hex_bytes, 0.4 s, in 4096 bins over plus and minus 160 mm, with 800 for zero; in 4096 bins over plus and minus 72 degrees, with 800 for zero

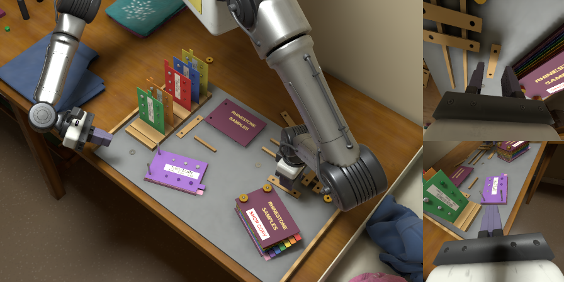R -276 1236 891, 92 37 -13, -14 0 -99, 0. L 214 1295 808, 0 100 0, -60 0 -80, 36. Base. Camera 2185, 0 81 58, 100 0 0

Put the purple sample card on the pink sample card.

800800800800800800FFF803801A048008008009EC800800800
